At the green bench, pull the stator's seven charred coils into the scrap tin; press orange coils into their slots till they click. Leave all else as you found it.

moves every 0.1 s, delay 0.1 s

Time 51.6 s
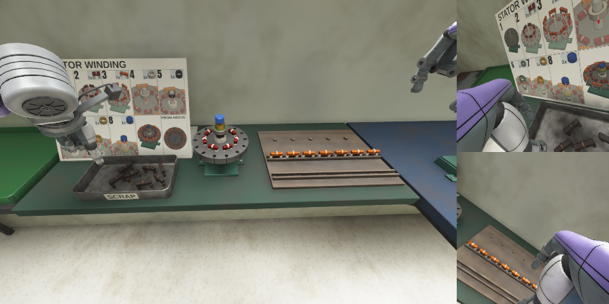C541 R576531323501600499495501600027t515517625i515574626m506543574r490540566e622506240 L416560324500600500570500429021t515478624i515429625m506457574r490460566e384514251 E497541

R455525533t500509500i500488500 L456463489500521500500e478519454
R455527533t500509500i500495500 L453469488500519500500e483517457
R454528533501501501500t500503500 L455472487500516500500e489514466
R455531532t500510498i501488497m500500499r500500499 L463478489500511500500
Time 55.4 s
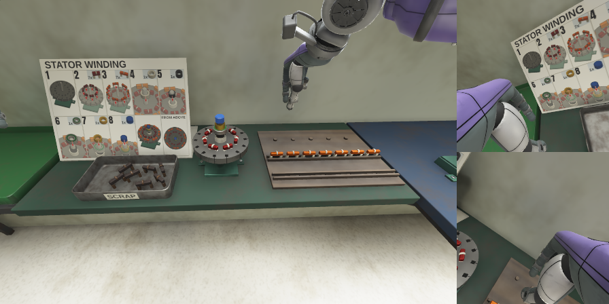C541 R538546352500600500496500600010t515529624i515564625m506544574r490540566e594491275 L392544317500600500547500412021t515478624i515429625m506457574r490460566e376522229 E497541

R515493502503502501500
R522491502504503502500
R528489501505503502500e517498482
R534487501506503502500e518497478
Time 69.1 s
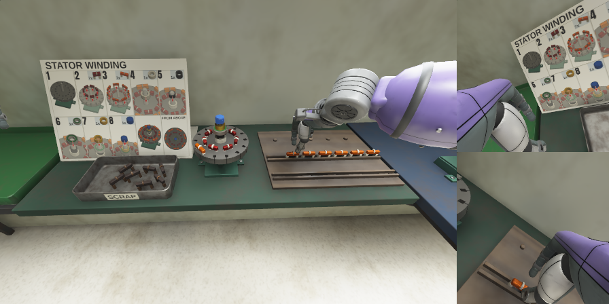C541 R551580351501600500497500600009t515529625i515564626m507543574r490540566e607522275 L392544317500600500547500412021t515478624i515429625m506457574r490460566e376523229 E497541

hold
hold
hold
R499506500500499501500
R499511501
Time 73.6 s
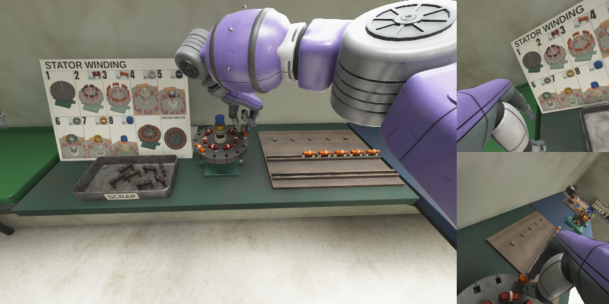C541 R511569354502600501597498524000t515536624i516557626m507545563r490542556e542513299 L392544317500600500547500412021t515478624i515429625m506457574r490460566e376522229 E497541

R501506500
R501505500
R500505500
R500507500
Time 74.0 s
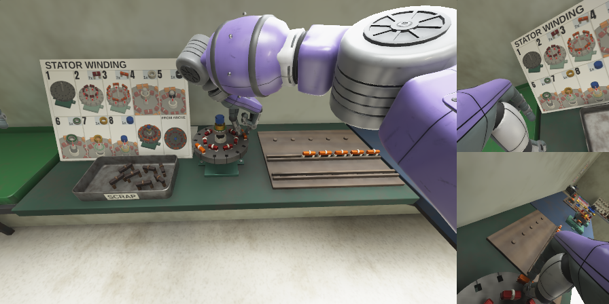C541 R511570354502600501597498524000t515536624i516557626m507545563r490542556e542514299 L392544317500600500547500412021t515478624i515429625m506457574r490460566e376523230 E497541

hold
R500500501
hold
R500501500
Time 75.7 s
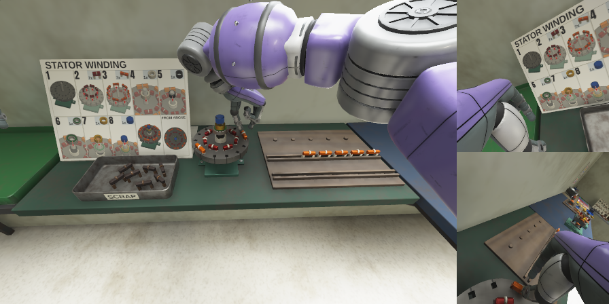C541 R517565354502600501594497533009t515529624i515564625m507544567r490541560e548511299 L392544317501600500547500412021t515478624i515429625m506457574r490460566e376522229 E497541

R540503500500475500500m500500503r500499506e560490492
R541505498499470501500t500502500i500498500m499500506r500499505e563491487
R538505498499469501500t500505499i501497500e562496482
R536505498499469500500t500508498i501494499m500500502r500500501e557499479
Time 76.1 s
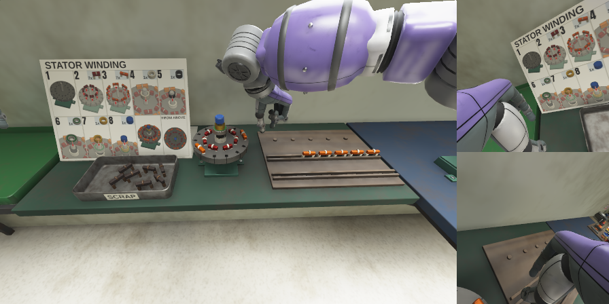C541 R534567353501600501571498570006t515532624i516562625m506544573r490540566e574508294 L392544317501600500547500412021t515478624i515429625m506457574r490460566e376522229 E497541

R535504499499469500500t500504499i500497499m500500501
R537503499499468501500t500498500i500501500
R538505498500468501500t500494501i499504501r500500501
R538508497500469501500i499504501m500500501
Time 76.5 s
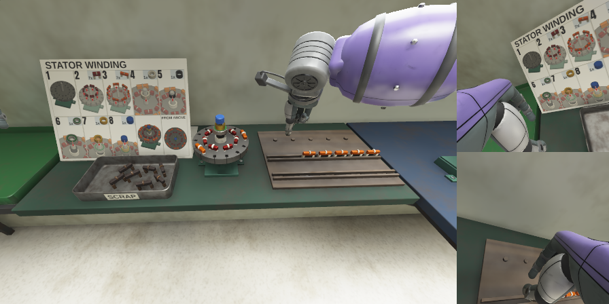C541 R550569353500600501531499595007t515531624i516562625m506544574r490540566e597511282 L392544317501600500547500412021t515478624i515429625m506457574r490460566e376523229 E497541

R538514497499470500500e540516466
R536519497499473500500e531515470
R526522498500482500500e520514480
R513521499500491500500e508509492
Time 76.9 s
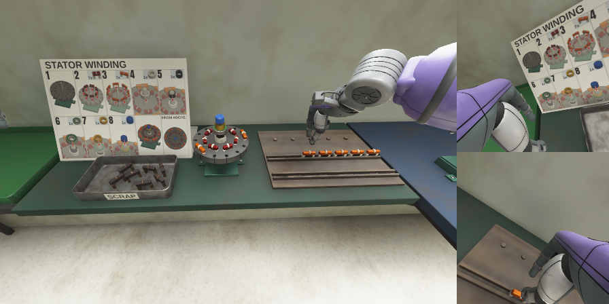C541 R562577352500600500498500600009t515529624i515564625m506544574r490540566e611518270 L392544317500600500547500412021t515478624i515429625m506457574r490460566e376523230 E497541

R504514500e502506499
Re501502499
hold
hold
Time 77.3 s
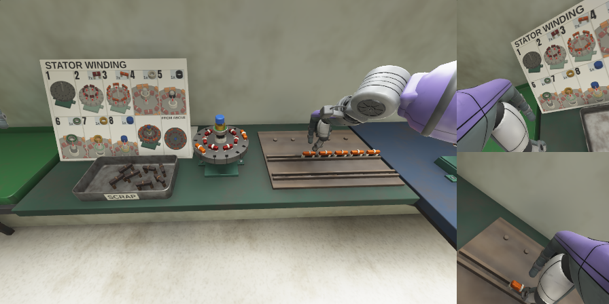C541 R563579352500600500497500600009t515529624i515564625m506544574r490540566e611518269 L392544317500600500547500412021t515478624i515429625m506457574r490460566e376522229 E497541

R499505501
R499511501500499500500
R499515501
R500515500t499502500i500498500
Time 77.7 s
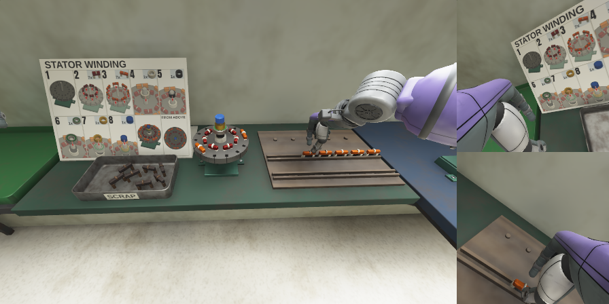C541 R563583352500600500496500600009t515529624i515564625m506544574r490540566e611520270 L392544317500600500547500412021t515478624i515429625m506457574r490460566e376522229 E497541

R501511500t500504500i501495500
R500505501t500504500
Rt500504500i500495500
R500500500t500503500i500495500
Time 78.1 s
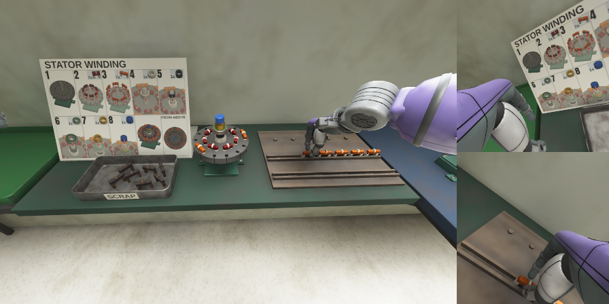C541 R563586352500600500496500600003t515533624i516559626m506544574r490540566e611521271 L392544317500600500547500412021t515478624i515429625m506457574r490460566e376522229 E497541

Rt500501500i500497500
R500499500t501505499i501494498m500500499r500500499
R499494500t501512496i502489495m500500497r500500497
R499485500t502517494i503485494
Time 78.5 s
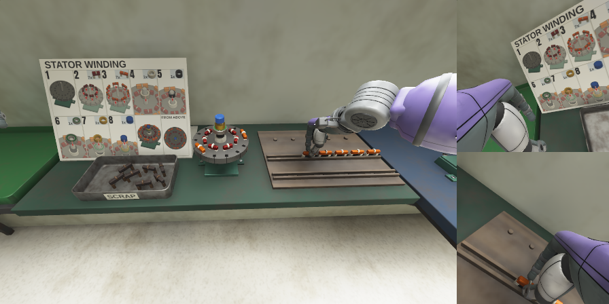C541 R563584352500600500496500600001t515534624i516556625m506544572r490540564e611521270 L392544317500600500547500412021t515478624i515429625m506457574r490460566e376522229 E497541

R500473500m500500497r500500497
R499462502500498500500t501517494i502485494m500500497r500500497
R489452506500493500500t501516495i502484494m500500497r500500497e495480501
R477447510500486500500m500500497r500500497e488476508
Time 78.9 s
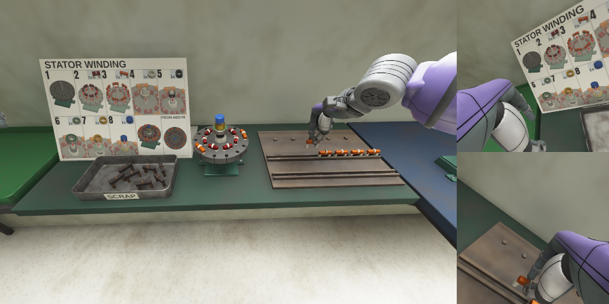C541 R559567354500600501489499599000t515535624i516557625m506544569r490540561e610516270 L392544317500600500547500412021t515478624i515429625m506457574r490460566e376523230 E497541

R462452513500481500500
R451464514500479500500t503516494m500500497r500501497
R445474514501477500500
R441478512501475501500m500500497r500501498
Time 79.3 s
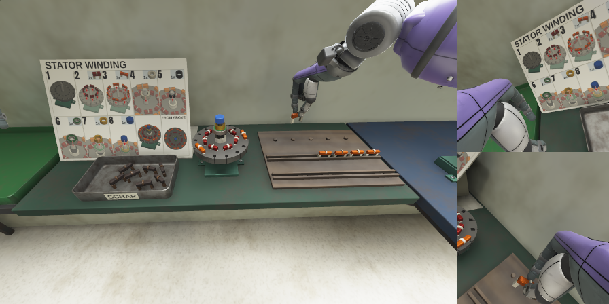C541 R542553359500600501462499592000t515535624i516557625m506544566r490541558e600509279 L392544317500600500547500412021t515478624i515429625m506457574r490460566e376522229 E497541

R439481509501474501500e463494527
R439484506501474501500m500501497r500501499e460494525
R436485500501473501500
R437488494501474500500
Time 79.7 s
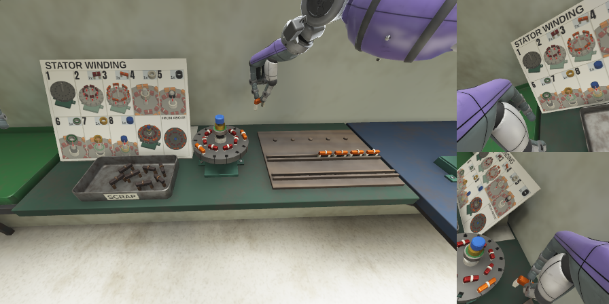C541 R515545361499600501429498570000t515535624i516557625m507545563r490542556e583508290 L392544317500600500547500412021t515478624i515429625m506457574r490460566e376522229 E497541

R435490490501474501500
R435496487500475501500e454505516
R441509485500478501500e457507514
R449522485501481501500e467514510
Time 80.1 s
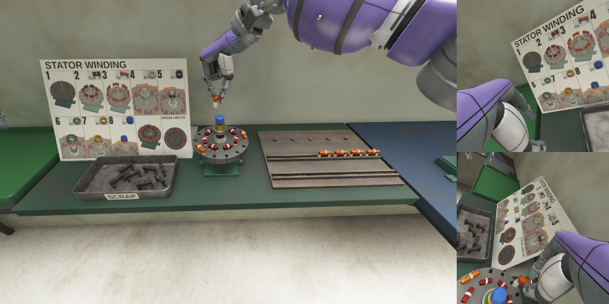C541 R487545356498600501408498540000t515536624i516557625m507545563r490542556e563510297 L392544317500600500547500412021t515478624i515429625m506457574r490460566e376523229 E497541

R465536489501484501500e479522508
R483542494500489500500
R494537498500494500500
R499526499
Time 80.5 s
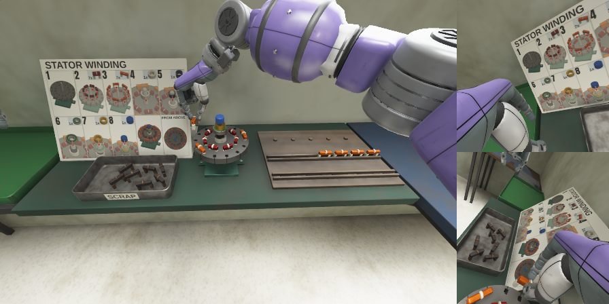C541 R477560352497600501403497523000t515536624i516557625m507545563r490542556e557520300 L392544317500600500547500412021t515478624i515429625m506457574r490460566e376522229 E497541

R501513500
hold
R500500500
hold
hold
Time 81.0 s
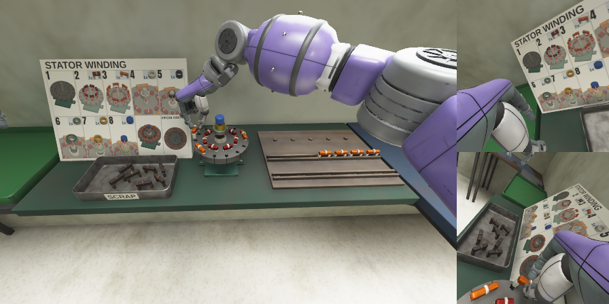C541 R477564352497600501403497523000t515536624i516557625m507545563r490542556e557522300 L392544317500600500547500412021t515478624i515429625m506457574r490460566e376522229 E497541

R501502500500500502500
R502504499500500503500
R502505500500500503500
R501505500
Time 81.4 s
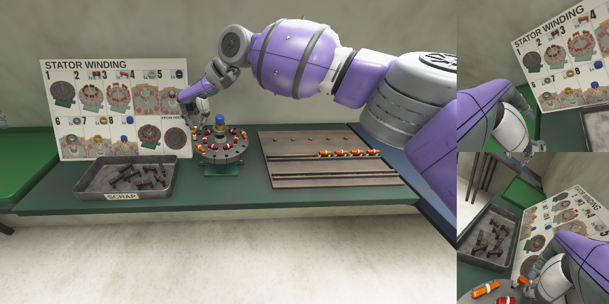C541 R477565352494600501403494523000t515536624i516557625m507545563r490542556e559523300 L392544317500600500547500412021t515478624i515429625m506457574r490460566e376523229 E497541

R500506500
R500506501
R500506501
R500506500
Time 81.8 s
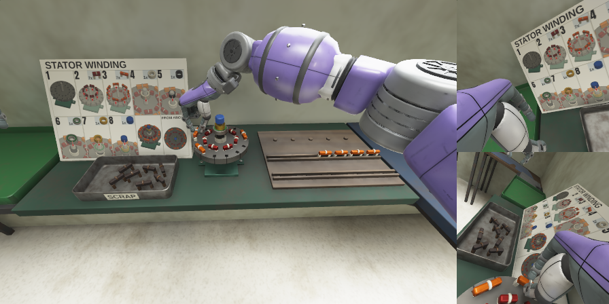C541 R478568352494600501403493523000t515535624i516557625m507545563r490542556e560525300 L392544317500600500547500412021t515478624i515429625m506457574r490460566e376523229 E497541

R500506500
R500506500
R500505500
R500506500
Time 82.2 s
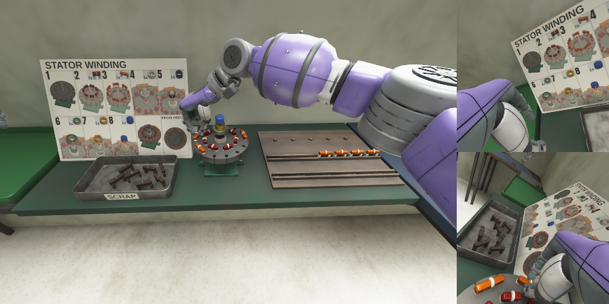C541 R478570352493600501403493523000t515536624i516557625m507545563r490542556e560526300 L392544317500600500547500412021t515478624i515429625m506457574r490460566e376523230 E497541

R500507500
hold
R500500501
hold
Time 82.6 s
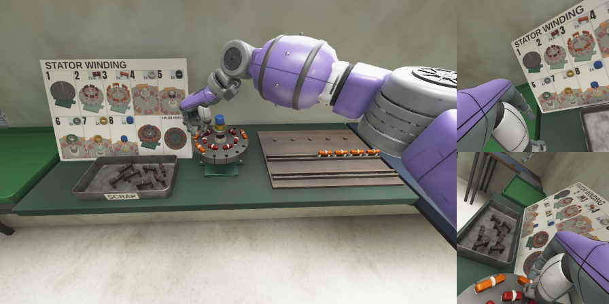C541 R478570352493600501403493523000t515535624i516557625m507545563r490542556e560526300 L392544317500600500547500412021t515478624i515429625m506457574r490460566e376523230 E497541

hold
R500501500
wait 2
R500500500t501509497i501490496r500501500
Rt500502500i500498500r500501500
R500499501t500499500i500501500r500499500
R501498501t500499500i500501500r500499500
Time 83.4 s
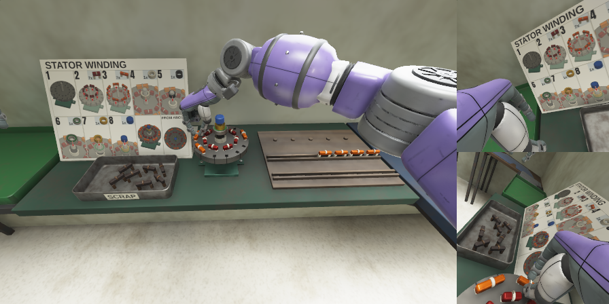C541 R478570352493600501403493523002t515534624i516558626m507545563r490543556e560526300 L392544317500600500547500412021t515478624i515429625m506457574r490460566e376523229 E497541

R501497500t500498499i500502499
R501493500t500501500i500499500
R501483500t500497500i500503500
R504472500500501499500t500498500i500504500m500500501
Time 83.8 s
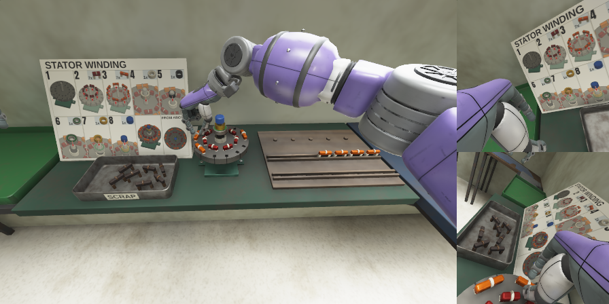C541 R478567352493600501403493523004t515533624i516559626m507545562r490542556e560524300 L392544317500600500547500412021t515478624i515429625m506457574r490460566e376522229 E497541

R515461499500507499500t500497500m500500502r500499505
R528455498500513499500i499503500m500499507e527471490
R545464499500517500500m500499504r500499506e541472485
R557481500500519500500m500499507r500499505
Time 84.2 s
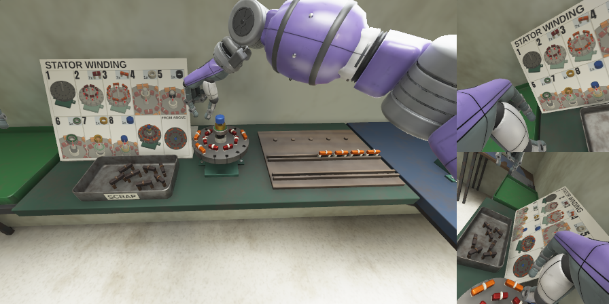C541 R487551352495600502407494535009t515530624i515564626m507544567r490541561e571514296 L392545317500600500547500412021t515478624i515429625m506457574r490460566e376523229 E497541

R563496500499522499500m500500505
R564501500499524499500m500500505r500500502
R563507500498525499500r500500501e542495474
R565511501498526499500
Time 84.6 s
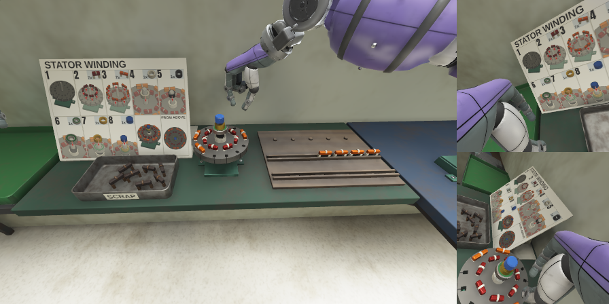C541 R514549352496600503424495565009t515530624i515564626m507544573r490540565e592511286 L392544317501600500547500412021t515478624i515429625m506457574r490460566e376522229 E497541

R564513500499526498500
R564515499499526498500
R565514499499526499500e529505472
R565516499498524499500m499500501e525505473
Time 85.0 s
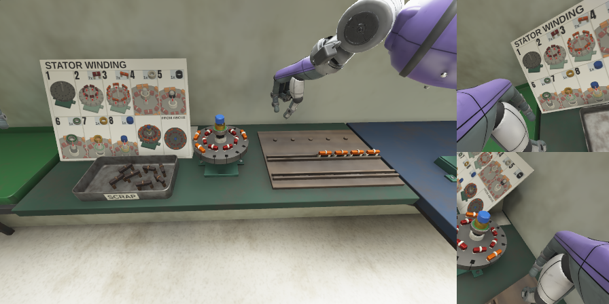C541 R542555352499600502454497589009t515530624i515564626m507544574r490540566e607514274 L392544317501600500547500412021t515478624i515429625m506457574r490460566e376523229 E497541

R562520499498522499500e521508476
R558527499499521499500
R549536499499518499500
R537541499499514500500
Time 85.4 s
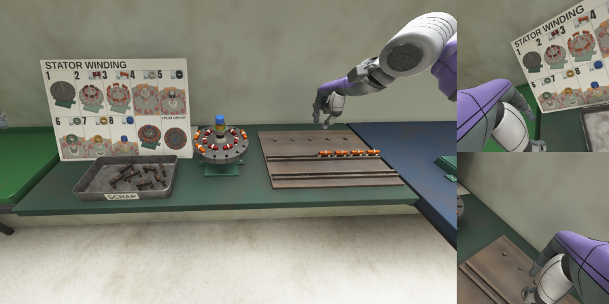C541 R568565352500600501486499599009t515530624i515564626m506544574r490540566e615519264 L392544317500600500547500412021t515478624i515429625m506457574r490460566e376523229 E497541

R523537500500509500500
R510528501
R501514501
R499505501500500499500
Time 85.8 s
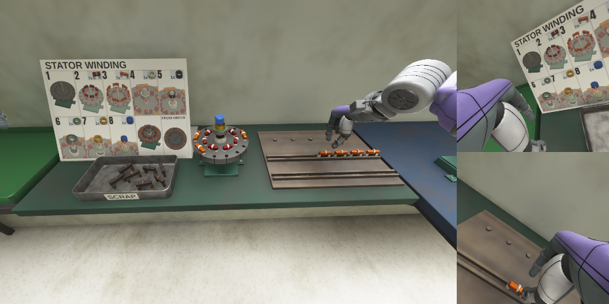C541 R577579352499600500496500600009t515530624i515564626m506544574r490540566e616523263 L392544317500600500547500412021t515478624i515429625m506457574r490460566e376523229 E497541

hold
R500500500
hold
hold
R499506500
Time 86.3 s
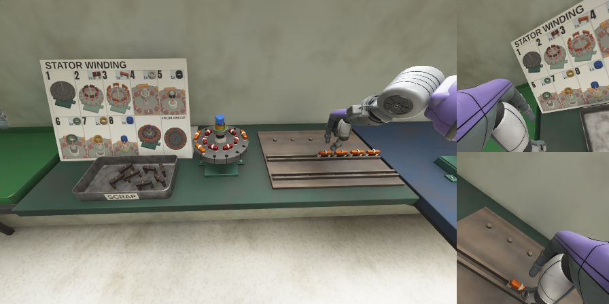C541 R576579352500600500496500600009t515530624i515564626m506544574r490540566e616523263 L392544317500600500547500412021t515478624i515429625m506457574r490460566e376523229 E497541

R499513501500499500500
R499517501
R500517501t500501501i500497500e499501503
R500512500t500503501i501495500
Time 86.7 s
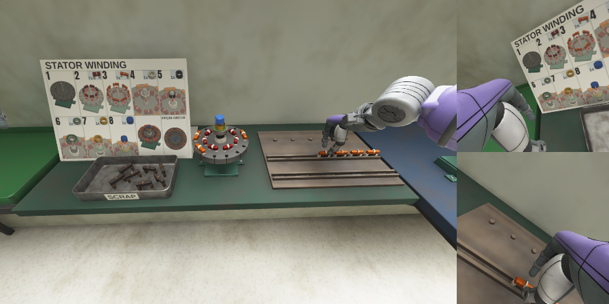C541 R576586352500600500495500600008t515530624i515563626m506544574r490540566e616524264 L392544317500600500547500412021t515478624i515429625m506457574r490460566e376522229 E497541

R500506500t500504500i501494500
Rt500506500i501494500
Rt500505500i500494500
Rt500501499i500498499
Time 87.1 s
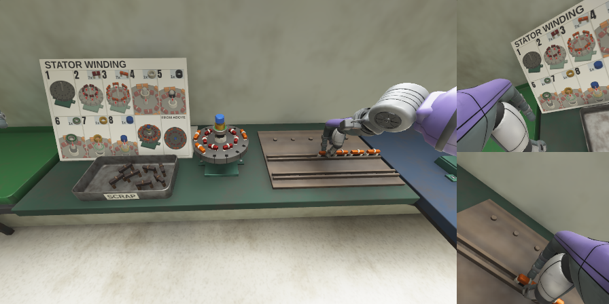C541 R576587352500600500495500600002t515534625i516558626m506544574r490540566e616524264 L392544317500600500547500412021t515478624i515429625m506457574r490460566e376522229 E497541

R500499500t500506498i501492497m500500499r500500499
R500493501t501513495i502486494m501500497r500500497
R499484502t502518493i503483493
R498471503t502517494i503484494m500500497r500500497
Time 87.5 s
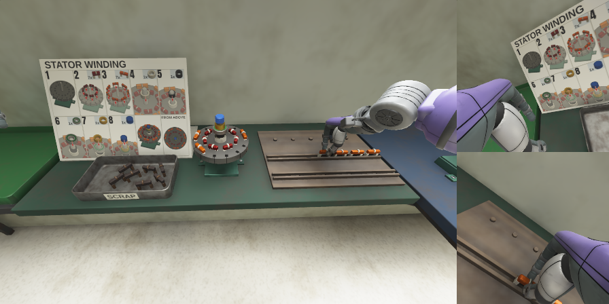C541 R576583353500600500496500600000t515535624i516556625m507544572r490540563e616524264 L392544317500600500547500412021t515478624i515429625m506457574r490460566e376522229 E497541

R495461504500499500500t502517494m500500497r500500497
R482456507500497500500m500500497
R467457511500495500500m500500497r500501497e485480517
R451467516500493500500e476481527
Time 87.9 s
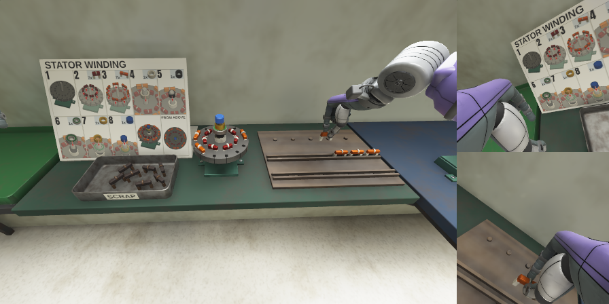C541 R568566356500600500491500600000t515535624i517557625m506544568r490540560e612518268 L392544317500600500547500412021t515478624i515429625m506457574r490460566e376522230 E497541

R441478518501492500500m500500497r500501497e469485533
R437488517501491500500e466487532
R436491514501491500500m500500497r500501498
R437495511501491500500
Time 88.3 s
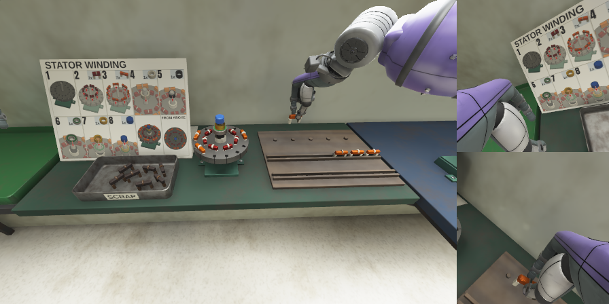C541 R542559363500600501479499598000t515535624i517557626m506544565r490542557e597512282 L392544317500600500547500412021t515478624i515429625m506457574r490460566e376522229 E497541

R436498509501491501500m500501498r500501499
R433499507501491501500e459495523
R436499503501491500500
R435499501501491500500
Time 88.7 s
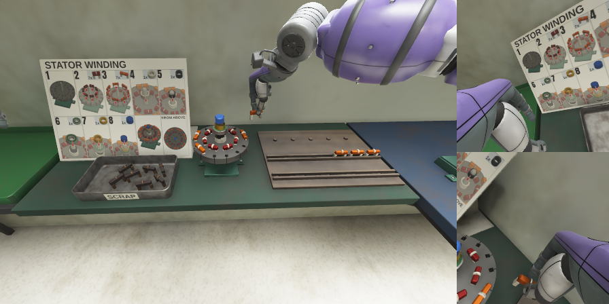C541 R514558365500600502466498594001t515535624i517557626m506545564r490542556e580510292 L392544317500600500547500412021t515478624i515429625m506457574r490460566e376522229 E497541

R436502501501492501500
R443505500501495501500e459502512
R455508498501497501500e467502508
R473512497501498500500e481504504
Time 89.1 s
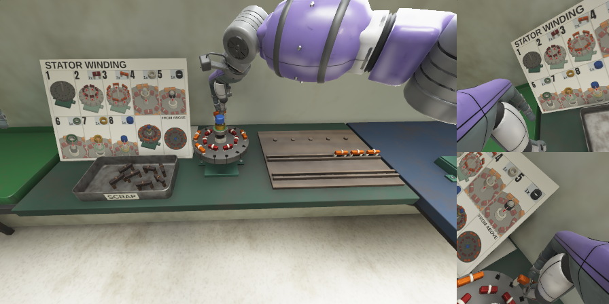C541 R489560365499600502458497591001t515535624i517557626m506545564r490542556e562512298 L392544317500600500547500412021t515478624i515429625m506457574r490460566e376523229 E497541

R489516498e492507503
R498511499e499503501
Re501500500
hold
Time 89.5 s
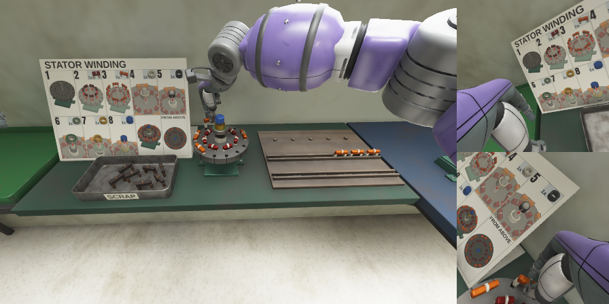C541 R486565364499600503457497590001t515535624i517557626m506545564r490542556e560513298 L392544317500600500547500412021t515478624i515429625m506457574r490460566e376522229 E497541

Rt503516494m500500499r500501500
hold
hold
R500500500500501501500
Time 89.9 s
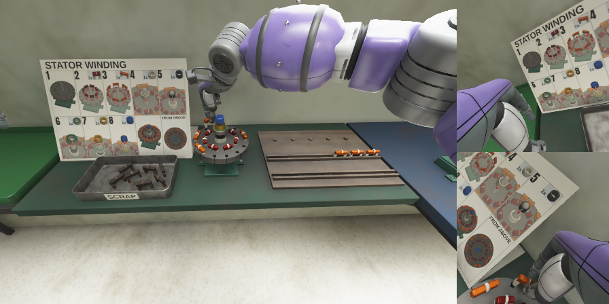C541 R487565364499600503457497590000t515535624i517557626m507545563r490543556e560513298 L392544317500600500547500412021t515478624i515429625m506457574r490460566e376523229 E497541

R500501500501503501500
R500503499502503500500
R500504499
R500505499
